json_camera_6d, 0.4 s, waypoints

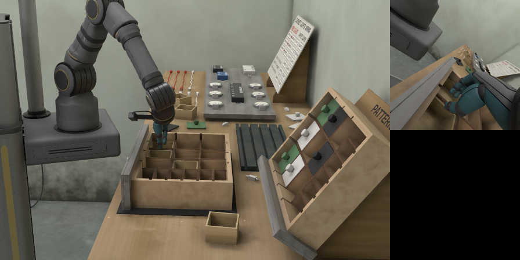R -99 38 1518, -2 90 43, 6 -43 90, 19, tips 12 24 104, 18 55 105, 4 56 105. Base. Camera 593, 1 -95 -32
{"arm": {"position": [-0.099, 0.038, 1.518], "rotation": [-0.998, -0.047, 0.042, 0.058, -0.427, 0.902], "gripper": 0.019, "thumb": [0.012, 0.024, 0.104], "index": [0.018, 0.055, 0.105], "middle": [0.004, 0.056, 0.105]}, "base": [0.000, 0.000, 0.000]}

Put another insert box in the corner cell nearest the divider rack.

{"arm": {"position": [-0.099, 0.029, 1.516], "rotation": [-0.998, -0.047, 0.042, 0.058, -0.427, 0.902], "gripper": 0.020, "thumb": [0.012, 0.022, 0.105], "index": [0.018, 0.057, 0.105], "middle": [0.004, 0.056, 0.105]}, "base": [0.000, 0.000, 0.000]}
